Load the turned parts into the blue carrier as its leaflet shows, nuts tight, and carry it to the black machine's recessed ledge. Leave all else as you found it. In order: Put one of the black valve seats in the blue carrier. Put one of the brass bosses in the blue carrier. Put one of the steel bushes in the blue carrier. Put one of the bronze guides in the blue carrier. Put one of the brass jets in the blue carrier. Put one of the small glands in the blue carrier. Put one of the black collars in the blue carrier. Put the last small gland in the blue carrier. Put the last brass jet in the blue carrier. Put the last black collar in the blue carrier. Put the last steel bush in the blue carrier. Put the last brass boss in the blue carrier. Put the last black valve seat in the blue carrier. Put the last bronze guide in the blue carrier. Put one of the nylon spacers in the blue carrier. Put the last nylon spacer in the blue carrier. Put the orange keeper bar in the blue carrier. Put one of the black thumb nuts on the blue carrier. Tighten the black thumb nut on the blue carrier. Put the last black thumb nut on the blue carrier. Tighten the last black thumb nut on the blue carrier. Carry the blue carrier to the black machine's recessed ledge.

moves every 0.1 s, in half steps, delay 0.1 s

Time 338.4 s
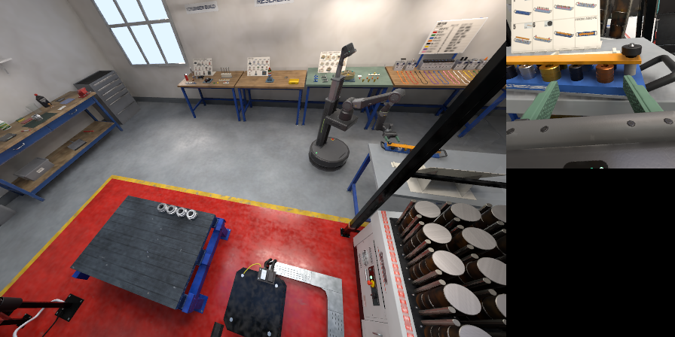C550 R813824567489500401401500511086e804734627

R498498490
R498498490
R497498491
R497498491
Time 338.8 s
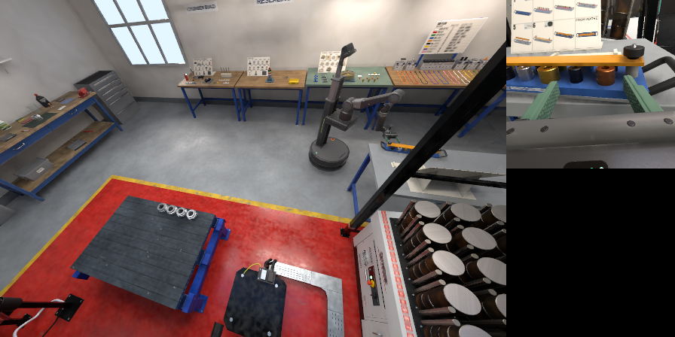C550 R813824564489500401401500511086e803734625

R498498490
R498500490
R497500491
R497498491
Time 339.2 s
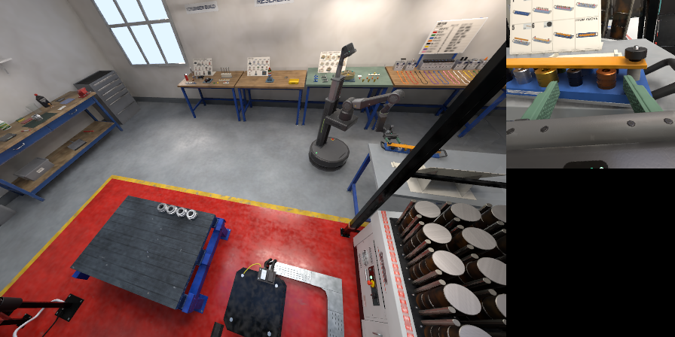C550 R812824562489500401401500511086e801735624

R498498490
R498498490
R497500491
R497498491
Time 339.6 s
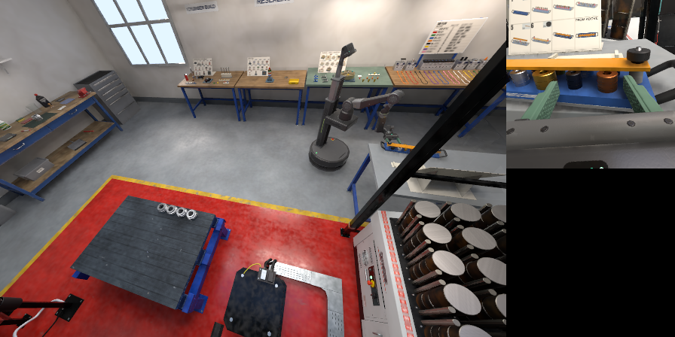C550 R812824560489500401401500511086e800735623

R498498490
R498498490
R498500490
R497498491
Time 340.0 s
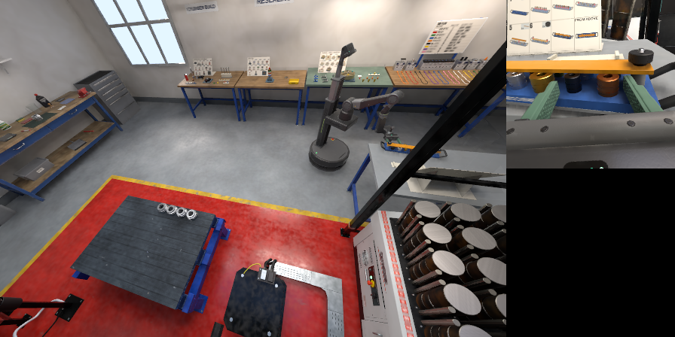C550 R812824557489500401401500511086e799735622

R497498492
R499498492
R498500490
R498498490
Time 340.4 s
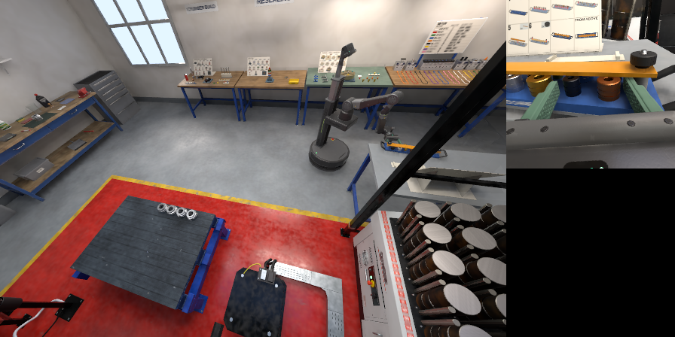C550 R812824555489500401401500511086e798735621

R497498491
R497498491
R497500491
R498498490
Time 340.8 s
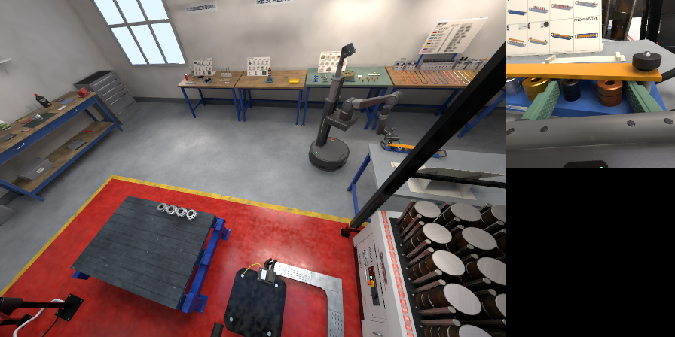C550 R811824552489500401401500511086e797736620

R498498490
R498498490
R497498492
hold
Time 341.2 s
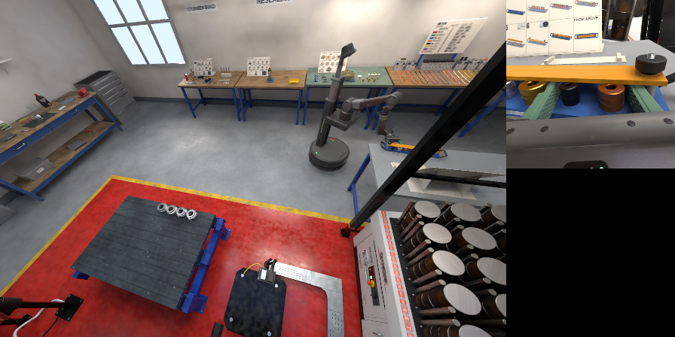C550 R811824550489500401401500511086e796736619

hold
hold
R501498502499500498524
hold
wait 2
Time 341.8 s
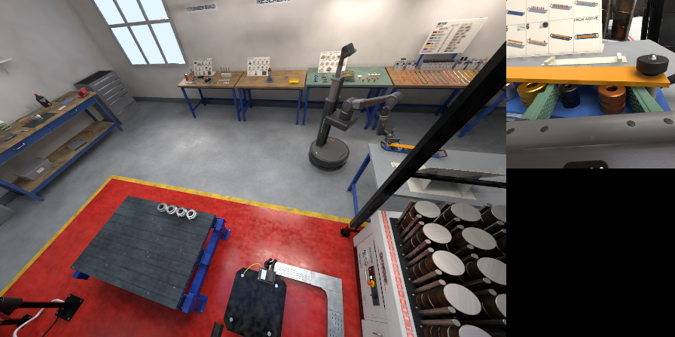C550 R811824549489500401401501511095e795736619

hold
R501500502501498502500
hold
hold
hold
hold
hold
hold
hold
hold
hold
hold
hold
hold
hold
hold
hold
R501500502
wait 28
R501498502500498500500
R501494502496498495500
R501492502492498490500
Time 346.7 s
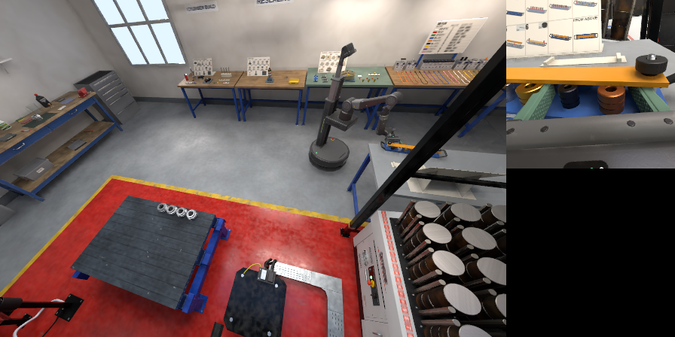C550 R811824549488500401401501512099e795736619

R501488502491498486500
R501484502489498481500
R501480502487498475500
R501478502483498470500
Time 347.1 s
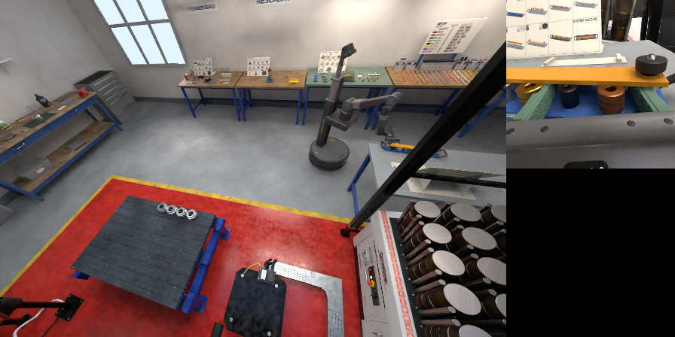C550 R811824549489499401401501511099e795736619

R501474502479498467500
R501470502479498467500
R501464502
R500454500479502467500
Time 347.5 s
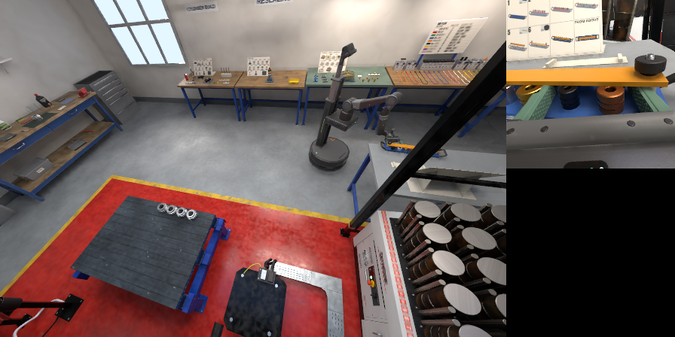C550 R811823550490499400401503510099e795736619

R499442498
R499438498
R499438498
R499440498
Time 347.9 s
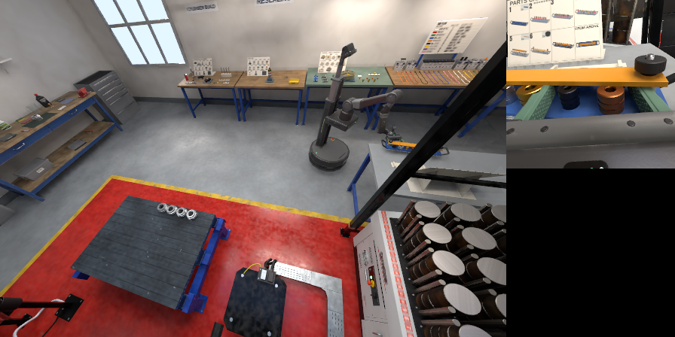C550 R811817550489499401401504510099e793731621

R499444498
R500448500
R500454500
R500460500
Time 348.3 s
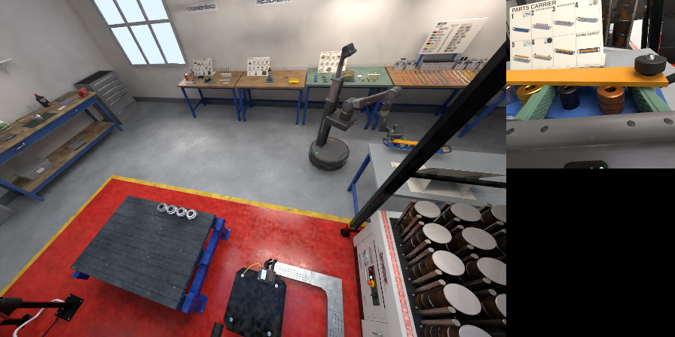C550 R811811550489499401401504511099e791725624

hold
hold
hold
hold
hold
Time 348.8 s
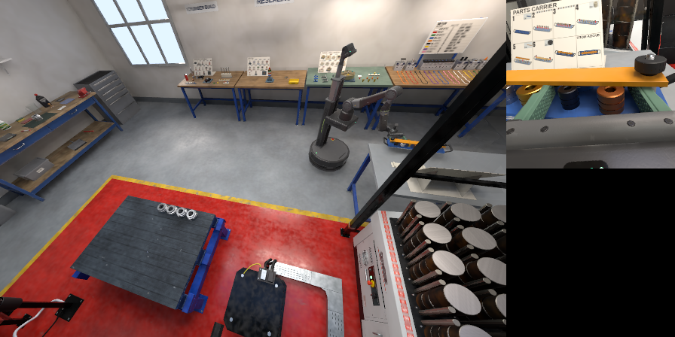C550 R811809550489499401401504510099e791724625

hold
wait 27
R504466499481500471500
R509458497481498471500
R517448494
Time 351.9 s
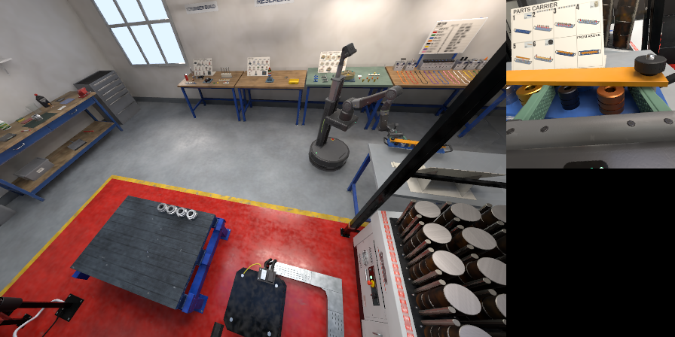C550 R812809549490499400401504510099e791724625

R523442492478498468500
R528432490478496468500
R534428490480494469500
R540426487480492469500
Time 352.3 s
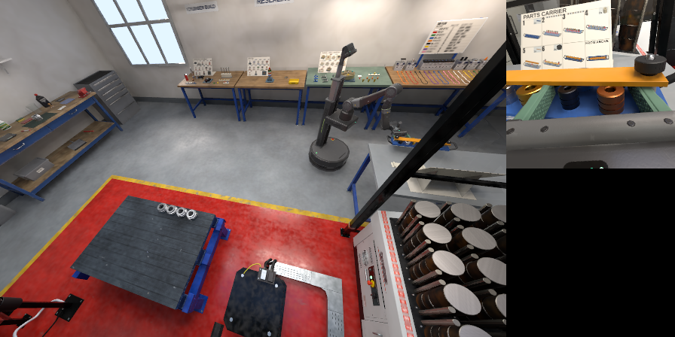C550 R817802548493499400400503507099e790720629

R546426485479492467500
R553430483479494467500
R557436481480494469500
R561446480482494468500
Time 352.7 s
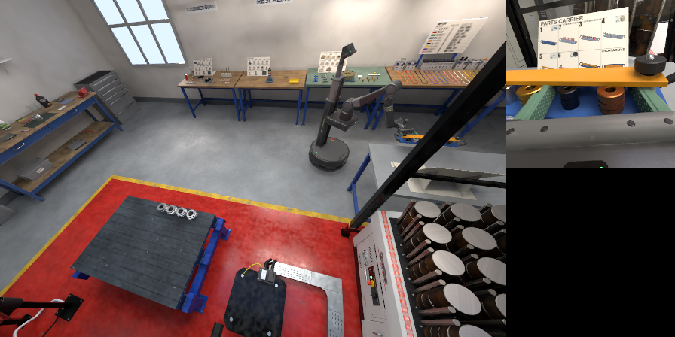C550 R828793544499499400400504501099e790715633

R561452480482492468500
R563454481481492466500
R563456481481492466500
R563456481483492466500
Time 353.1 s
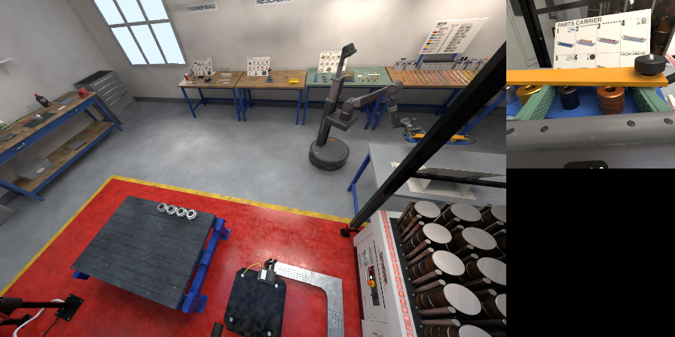C550 R841789540505498400400503495099e793717634

R563454481484492468500
R563454481484492468500
R563454479485492465500
R563454479485492465500
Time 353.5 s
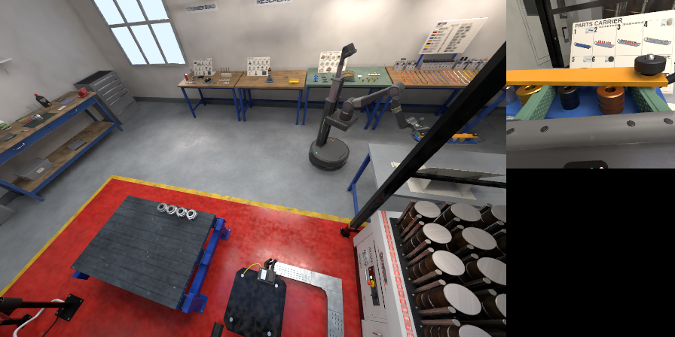C550 R855787536511498401401502489099e798721634

R563454479485492465500
R563454481486492467500
R561452482486492467500
R561452482488492466500
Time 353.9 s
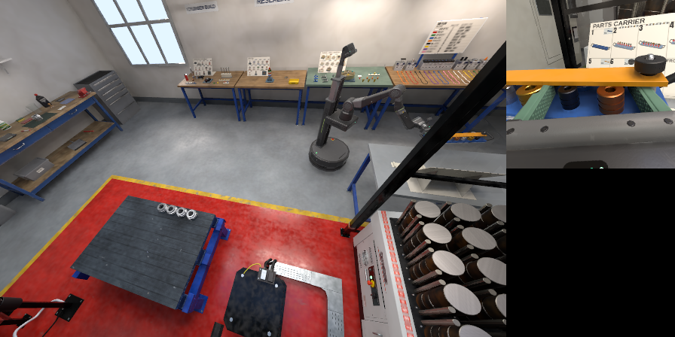C550 R870784531517498401401502483099e802726633

R561452480488492466500
R561452480488492466500
R559452481488494466500
R553450483490494466500
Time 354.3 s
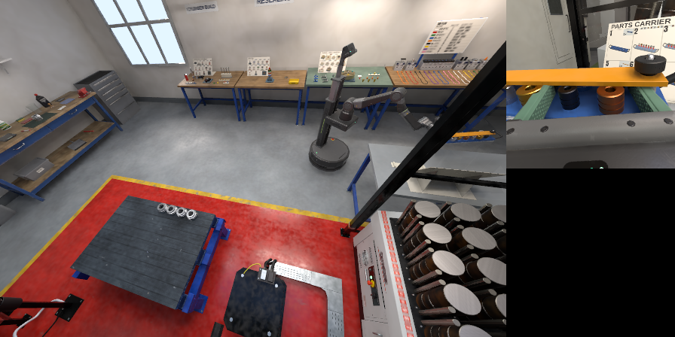C550 R883782527523498403403502477099e807732631

R548452485490494466500
R540452487488494468500
R536454489490494467500
R531454491
